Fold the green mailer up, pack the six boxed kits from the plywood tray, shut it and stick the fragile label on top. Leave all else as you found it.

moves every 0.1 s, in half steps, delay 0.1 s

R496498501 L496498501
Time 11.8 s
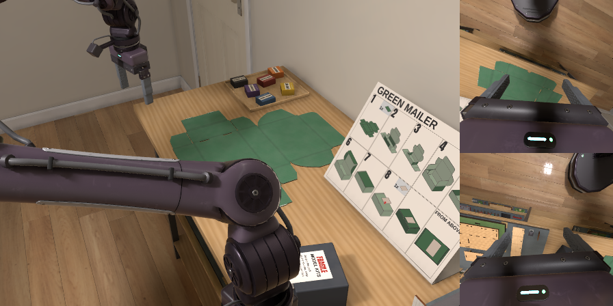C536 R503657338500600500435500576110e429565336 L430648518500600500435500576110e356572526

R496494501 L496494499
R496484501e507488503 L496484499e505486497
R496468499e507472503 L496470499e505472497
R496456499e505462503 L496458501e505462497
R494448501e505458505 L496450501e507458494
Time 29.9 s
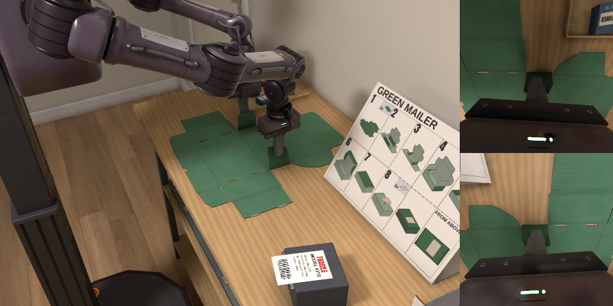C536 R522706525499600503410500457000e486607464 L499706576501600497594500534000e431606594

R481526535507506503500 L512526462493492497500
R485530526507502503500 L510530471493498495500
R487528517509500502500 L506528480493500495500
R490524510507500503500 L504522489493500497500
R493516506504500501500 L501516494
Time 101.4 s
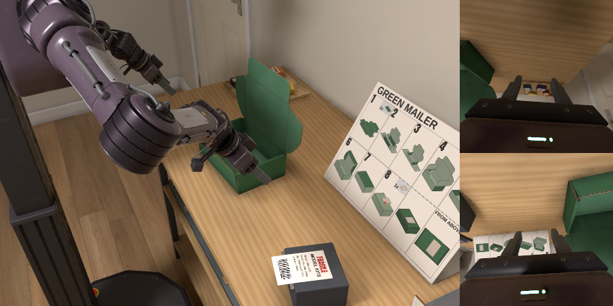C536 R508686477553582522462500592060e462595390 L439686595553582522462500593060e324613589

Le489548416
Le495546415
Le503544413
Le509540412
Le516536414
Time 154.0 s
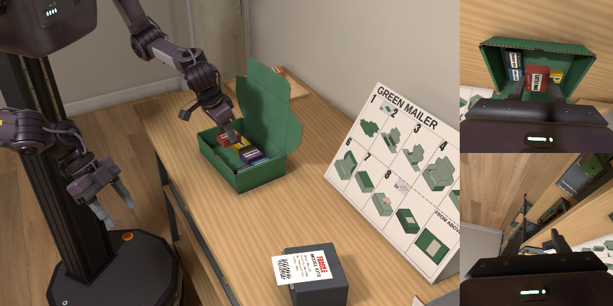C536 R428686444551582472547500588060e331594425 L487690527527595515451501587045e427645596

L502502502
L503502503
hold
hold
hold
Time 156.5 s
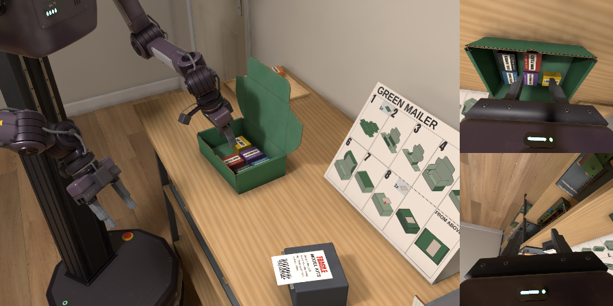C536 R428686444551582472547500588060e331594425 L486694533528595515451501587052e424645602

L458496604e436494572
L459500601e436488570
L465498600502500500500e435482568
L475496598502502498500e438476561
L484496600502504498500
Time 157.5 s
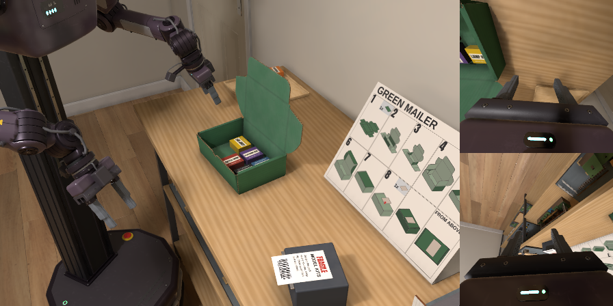C536 R428686444551582472547500588060e331594425 L474691588532594514456501590073e387634635

L541498591503506495500e486502491
L550502587503504495500e508510490
L560504585503504495500e524512497
L561504580503504495500e533508503
L561502579503506495500e540502512
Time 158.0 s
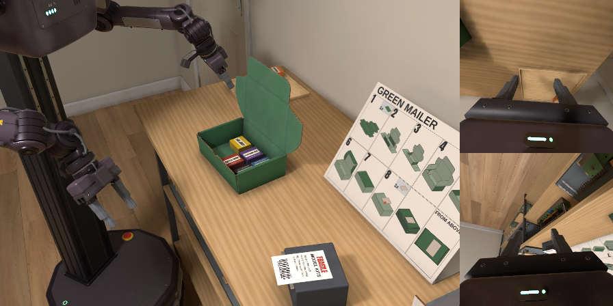C536 R428686444551582472547500588060e331595425 L487692613537592515461501592073e385634634

L559502581501506496500e543498517
L560502583501504496500
L564502584503504495500
L566502582503504495500
L563500580501504496500
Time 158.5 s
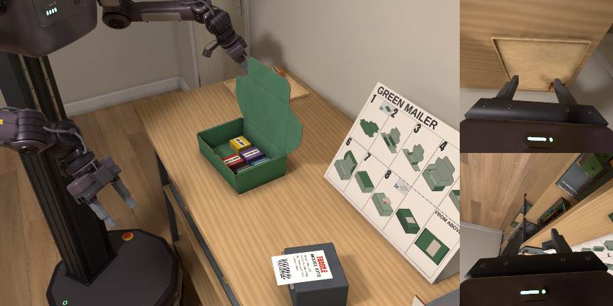C536 R428686444551582472547500588060e331595425 L507693638542590514466501594073e400633639

L560500577501504496500
L560500577503506495500
L562502576503506495500
L560504575503504493500e564472518
L553512570503504495500
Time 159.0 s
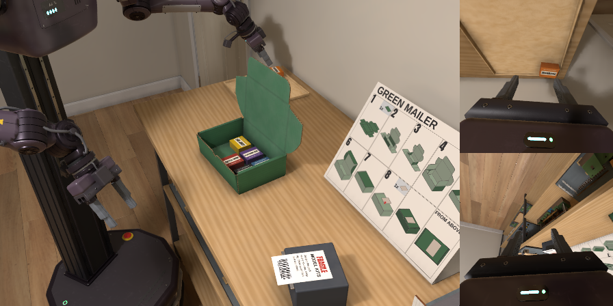C536 R428686444551582472547501588060e331594425 L525694660546588513471501596073e417627644

L533534548
L513552522
L501538504502500498500
L498510498
hold
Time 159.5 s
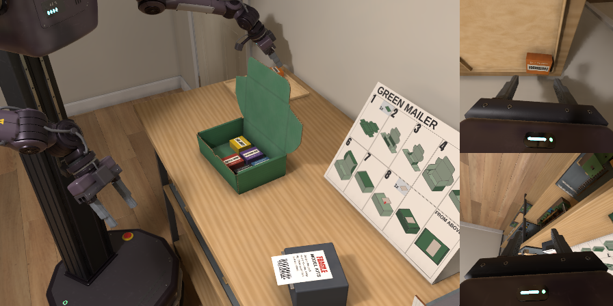C536 R429686444550582472547501588060e331594425 L532703669548587514472500596073e425626643

hold
hold
L498500498
L495500497
L495498495
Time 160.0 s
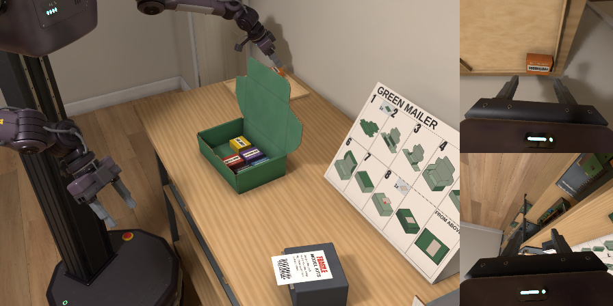C536 R428686444551582472547501588060e331594425 L532703669548586514472500596073e425626643

hold
hold
hold
L497522503
L495546507
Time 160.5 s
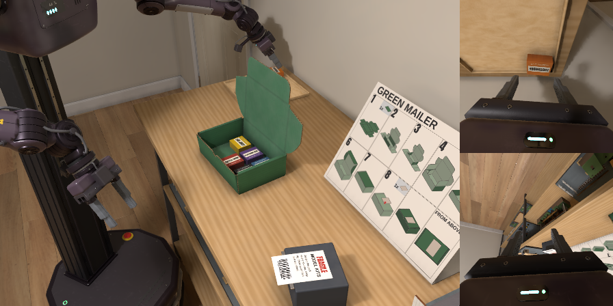C536 R428686444551582472547501588060e331594425 L531705669548586514472500596073e425626643

L497546507
L503530503
L500514500
hold
hold
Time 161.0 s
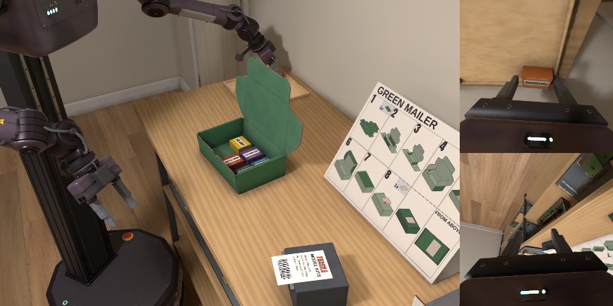C536 R429686444551582472547501588060e331594425 L532713670548586514472500596073e429627640

L496496501500500500478
L498498500
hold
hold
hold
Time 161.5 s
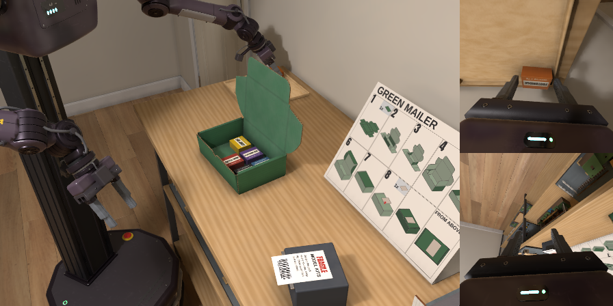C536 R429686444551582472547501588060e331594425 L532713670548586514472500596060e429627640

hold
hold
hold
L498490498500500500495
L495456497
L488422492
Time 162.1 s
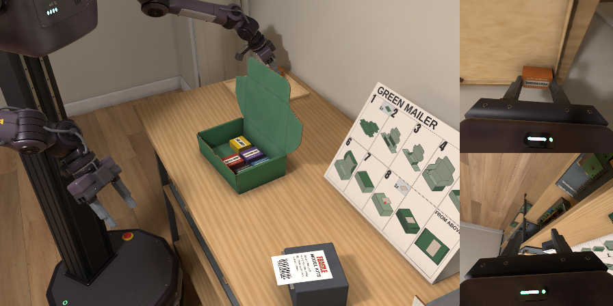C536 R429686444551582472547501588060e331594425 L532712670548587514472500596054e428627641

L471420472
L455440447498498500500
L445462430500494500500
L439480421500494500500
L436486418500496500500
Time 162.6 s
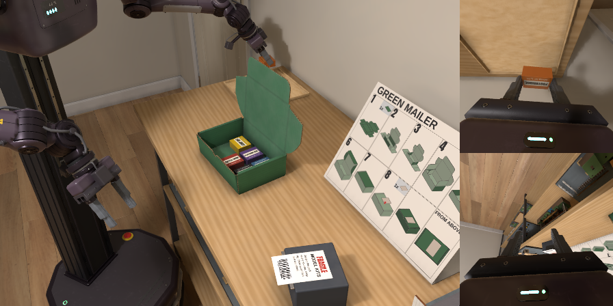C536 R428686444551582472547501588060e331594425 L521696657548587515470500595054e413628644

L434488418500496500500
L432492419498494500500e438508487
L435494420498494498500
L435494420500496500500
L434494418500496500500
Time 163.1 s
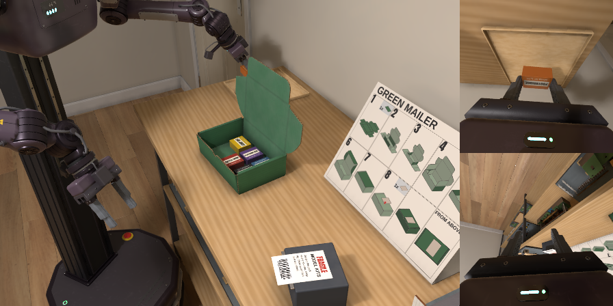C536 R428686444551582472547501588060e331595425 L502693633547587517465500594054e391631640

L432496417500494500500e457480510
L432498417500494500500e473468527
L434496417500496500500
L438494416500496500500
L443492410500496500500
